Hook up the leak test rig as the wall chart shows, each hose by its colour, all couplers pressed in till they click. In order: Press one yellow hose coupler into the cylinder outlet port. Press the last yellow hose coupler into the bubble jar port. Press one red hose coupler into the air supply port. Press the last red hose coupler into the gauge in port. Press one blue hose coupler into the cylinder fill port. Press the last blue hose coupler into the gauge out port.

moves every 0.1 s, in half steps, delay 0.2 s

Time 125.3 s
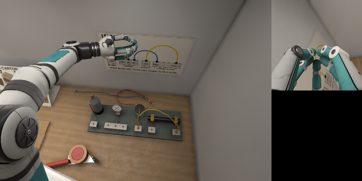C558 R495623384595515528486599495015t500484647i514495647m509512647r491512647l486495647e435572273

R501598504492512521500t500499500i501499500m501501500r499501500l499500500
R504596501492512521500t500496500i504499500m502503500r498503500l496498500
R504594499494512521500t500499500i501500500m500501500r499501500l499499500
R502594500494512519500t500496500i504499500m502504500r497503500l496498500
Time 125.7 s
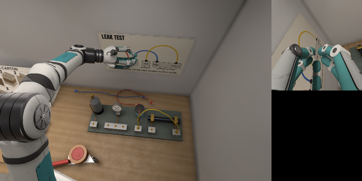C558 R495645386594530518471595492021t500481647i517494646m511514647r489515647l483495647e436579284

R502598502492512521500t500499500i501500500m501501500r499501500l499500500
R501598504492512521500t500496500i504499500m503504500r498504500l496499500
R503596505494512521500t500499500i501500500m501501500r500501500l499500500
R504598503494512519500t500496500i505499500m503503500r498504500l496499500
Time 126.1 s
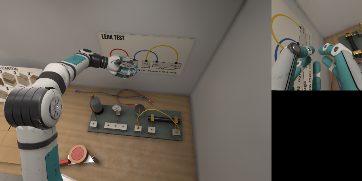C558 R495667387589545507456589490026t500478647i520494646m512517647r487517647l480493647e437588293

R504600503492510519500t500494500i507498500m504505500r496505500l493498500
R506600501492510519500i506498500
R506598499494510519500
R506598499494510519500
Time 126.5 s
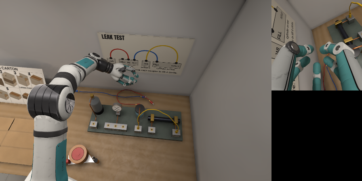C558 R495689388582557496443581490034t500474647i524493646m515520647r486520647l477493647e439600303

R506596501495510517500
R506596503495510517500
R503596505494510519500
R504598503495510517500
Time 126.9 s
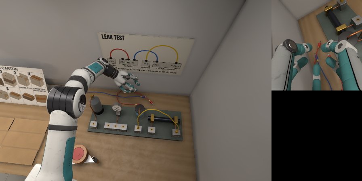C558 R496711388573567487432572492042t500471647i527491646m517523647r483523647l472491647e443615310

R506598501497508514500
R509598496498504508500
R512592492
R512576490
